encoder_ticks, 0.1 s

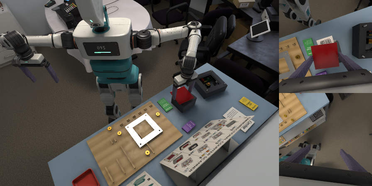R joints 124 68 -89 119 -62 112 -124, 329 -304 307, 0 0 -100, -1 -100 0, 128. L joints 88 110 -89 125 -89 89 44, 256 481 111, 0 -1 -100, -50 86 -1, 109. Torso joints 397. Base. Camera 905 326 930, -62 -11 -78, -8 99 -7
3458,2826,1034,3400,1341,3318,642,128,3053,3305,1034,3466,1032,3061,2554,109,397,0,0,2048

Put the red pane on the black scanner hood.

3458,2825,1034,3400,1340,3318,642,128,3059,3389,1027,3406,1026,3066,2398,97,398,0,0,2048
